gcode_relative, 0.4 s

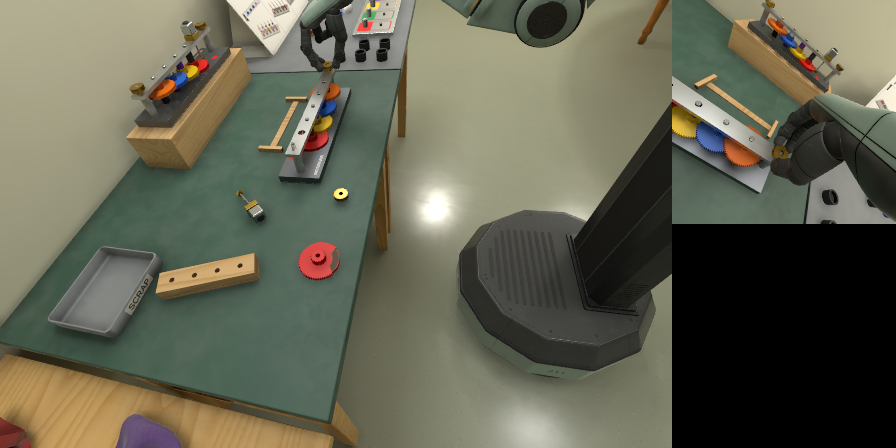R 686 -107 919, 0 0 -100, 100 -1 0, 18, tips 20 37 149, 31 74 150, 8 75 149, -13 50 69. Base. Camera 449 663 1310, 24 -58 -78, -97 -20 -15

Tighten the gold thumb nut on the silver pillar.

G91 G1 X-0.8 Y0.6 Z-0.1 A0.2 B0.3 C-30.6 S3.4
M100 (ring) -1.0 2.3 -1.3
